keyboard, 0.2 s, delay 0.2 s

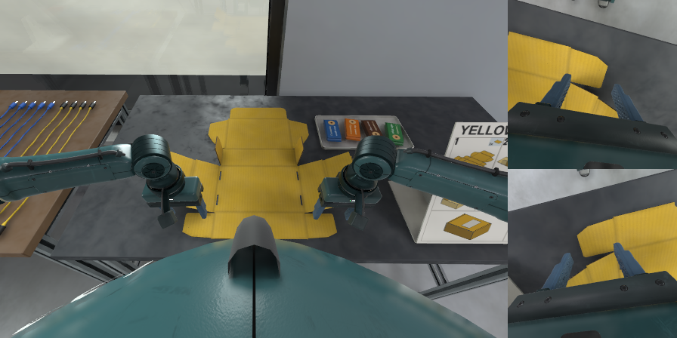R 192 501 257, -7 100 0, -100 -7 0, 70. L -163 502 260, 7 100 0, -100 7 1, 70. Base. Head 0 52. Camera 563, 0 78 62, 100 0 0

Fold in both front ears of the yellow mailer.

L> s1
